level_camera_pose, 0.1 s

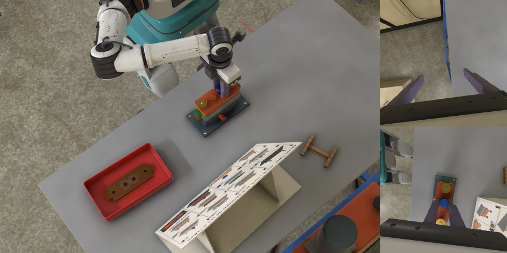R 8 1518 858, 0 100 0, 62 0 -79, 27. L 511 1503 1216, 0 100 0, -76 0 -65, 128. Base. Camera 2562, -5 90 43, 100 6 0
R502880465500600500562500421027 L628876554500600500424500435128 B500500500

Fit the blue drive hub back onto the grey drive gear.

R502882465500600500562500421000
